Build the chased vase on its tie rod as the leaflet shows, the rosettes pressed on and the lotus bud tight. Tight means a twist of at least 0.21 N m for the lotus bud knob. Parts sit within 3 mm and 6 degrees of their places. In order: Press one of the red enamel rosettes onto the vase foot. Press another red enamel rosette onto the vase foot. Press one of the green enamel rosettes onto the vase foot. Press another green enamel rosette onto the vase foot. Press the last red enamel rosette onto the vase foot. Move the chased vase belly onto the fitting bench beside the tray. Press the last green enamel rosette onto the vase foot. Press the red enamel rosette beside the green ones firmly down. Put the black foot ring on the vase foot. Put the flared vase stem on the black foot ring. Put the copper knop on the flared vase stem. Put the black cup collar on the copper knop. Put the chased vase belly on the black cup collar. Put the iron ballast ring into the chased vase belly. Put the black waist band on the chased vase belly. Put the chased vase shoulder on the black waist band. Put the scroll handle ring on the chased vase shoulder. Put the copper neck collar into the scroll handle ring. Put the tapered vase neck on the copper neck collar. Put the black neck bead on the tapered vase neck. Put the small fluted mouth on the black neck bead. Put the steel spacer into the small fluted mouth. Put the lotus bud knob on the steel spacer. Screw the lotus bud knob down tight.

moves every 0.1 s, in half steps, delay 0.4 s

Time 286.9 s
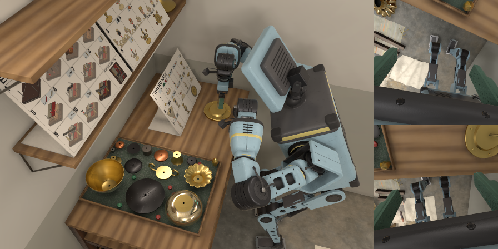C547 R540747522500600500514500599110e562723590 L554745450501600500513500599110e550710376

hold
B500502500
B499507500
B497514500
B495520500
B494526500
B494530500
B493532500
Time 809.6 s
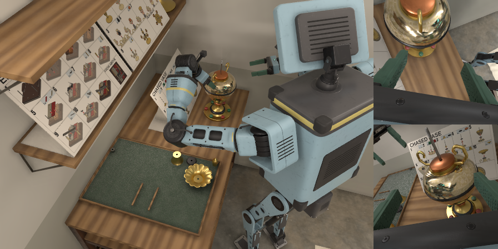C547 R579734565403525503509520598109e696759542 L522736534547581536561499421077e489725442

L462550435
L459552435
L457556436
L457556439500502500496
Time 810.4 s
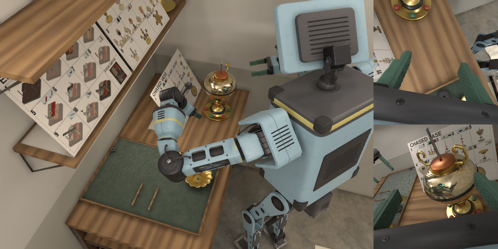C547 R579734565403525503509520598109e696759542 L506756504547580536561500421067e488724406

L445554444
L439554442498498501503
L436554445e502488487
L436556452500500500495
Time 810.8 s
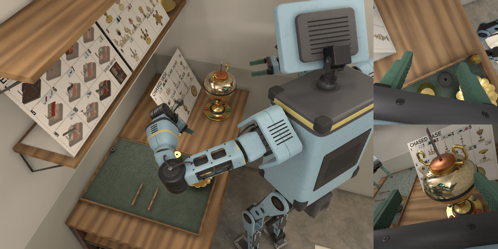C547 R579734565403525503509520598109e696759542 L496768491548580536560500420068e490720396

L449558463
L469562477
L495556497
L515550511
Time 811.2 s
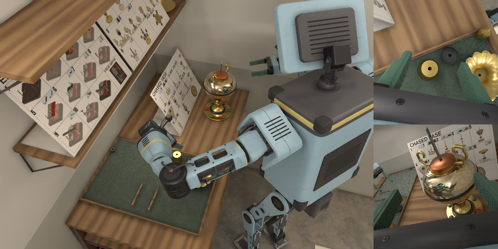C547 R579734565403525503509520598109e696759542 L483780479547581536561500421071e491718392

L522540516
L519526515
L514512509
L505504503
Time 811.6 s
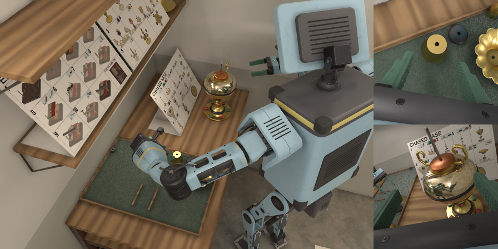C547 R579734565403526503509520598109e696759542 L478791475548580536561500421066e491723394

hold
hold
hold
L501502502
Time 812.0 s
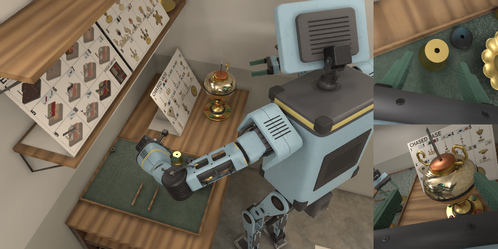C547 R579734565403525503509520598109e696759542 L482798478547580536561500421066e492727396

L503504503
L505506506
L505508506
L507508505
L507508505
L507508505
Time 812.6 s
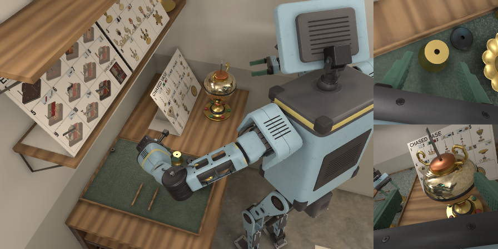C547 R579734565403525503509520598109e696759542 L482798479547581536561500421066e492728396

L507508505
L507508505
L507510505
L505510503
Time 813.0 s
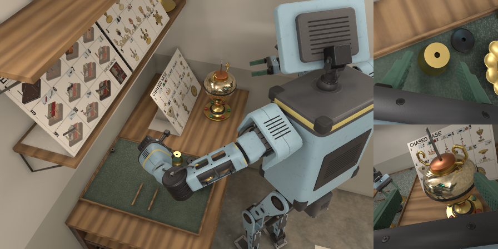C547 R579734565403525503509520598109e696759542 L484800480547580536561500421066e493729397

L505508503
L504508505
L505510506
L507510505
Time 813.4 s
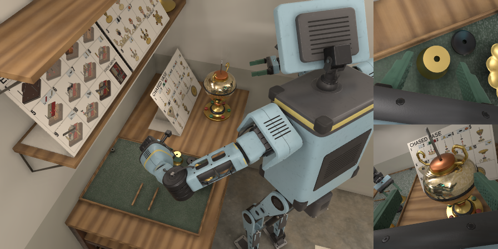C547 R579734565403525503509520598109e696759542 L485802481547580536561500421066e493731397

L505508503
L503506503
L501504502
L500502500
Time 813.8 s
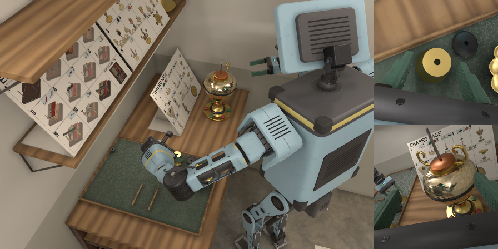C547 R579734565403525503509520598109e696759542 L486804482547580536561500421066e493732398

hold
hold
L500500500500500500460
L500500500500500500460
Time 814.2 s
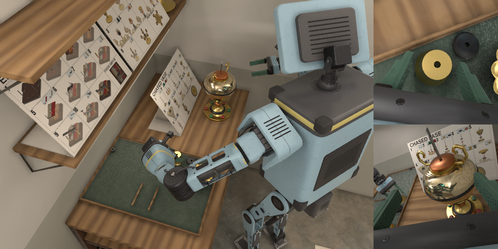C547 R579734565403525503509520598109e696759542 L487805482547580536561500421066e493733398

L500500500500500500460
L500500500500500500490
L500500500500500500490
L500500500500500500490
hold
